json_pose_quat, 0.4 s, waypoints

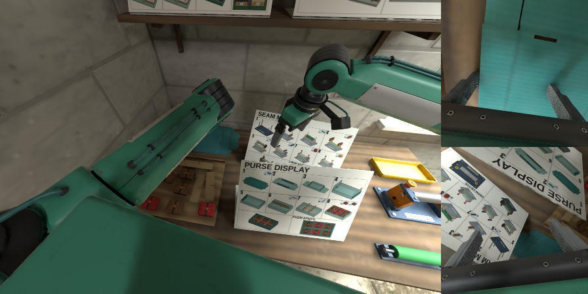R 512 -85 1203, 14 2 -99, -76 65 -9, 110. L 660 368 874, 2 0 -100, 99 14 2, 110. Base. Head 17 49. Camera 128 21 1528, 63 20 -75, 29 -96 0
{"right": {"position": [0.512, -0.085, 1.203], "rotation": [0.067, -0.419, 0.905, -0.021], "gripper": 0.110}, "left": {"position": [0.660, 0.368, 0.874], "rotation": [0.007, 0.656, 0.755, 0.008], "gripper": 0.110}, "base": [0.000, 0.000, 0.000], "head": [0.299, 0.848]}

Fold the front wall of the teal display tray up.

{"right": {"position": [0.514, -0.084, 1.203], "rotation": [0.066, -0.419, 0.905, -0.021]}, "left": {"position": [0.664, 0.369, 0.875], "rotation": [-0.025, 0.655, 0.755, -0.031]}, "head": [0.301, 0.848]}
